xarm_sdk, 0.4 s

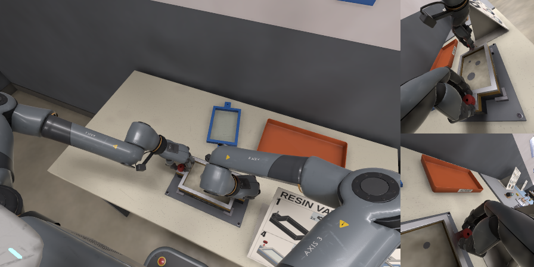R 444 -173 942, 0 0 -100, 56 -83 0, 18, tips 17 28 123, 25 62 124, 6 64 125, -13 41 57. L 444 64 943, 0 0 -100, -40 92 1, 18, tips 16 -29 123, 25 -63 124, 6 -63 124, -13 -42 58. Base. Camera 156 -164 1699, 50 24 -83, 39 -92 -3
right.set_servo_cartesian([443.5, -172.7, 942.0, 179.9, 0.2, 34.1])
right.set_gripper_position(159)
right.move_thumb(17.0, 28.4, 122.9)
right.move_index(24.9, 62.1, 123.8)
right.move_middle(5.6, 63.5, 124.8)
right.move_ring(-13.4, 41.3, 57.0)
left.set_servo_cartesian([444.4, 63.6, 942.5, 179.7, -0.1, -156.4])
left.set_gripper_position(156)
left.move_thumb(15.9, -28.9, 123.0)
left.move_index(25.0, -63.1, 124.4)
left.move_middle(5.6, -62.8, 124.0)
left.move_ring(-13.4, -41.7, 57.7)
base.move(0.0, 0.0, 0.0)

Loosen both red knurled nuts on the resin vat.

right.set_servo_cartesian([442.2, -171.6, 943.1, 180.1, -0.2, 75.1])
right.set_gripper_position(26)
right.move_thumb(18.0, 49.3, 115.9)
right.move_index(24.0, 53.1, 120.9)
right.move_middle(5.6, 51.7, 120.2)
right.move_ring(-13.4, 43.2, 56.2)
left.set_servo_cartesian([445.6, 62.2, 942.5, 179.9, 0.0, -115.4])
left.set_gripper_position(25)
left.move_thumb(19.8, -50.7, 115.9)
left.move_index(24.0, -51.8, 121.2)
left.move_middle(5.6, -52.6, 119.8)
left.move_ring(-13.3, -41.8, 57.5)
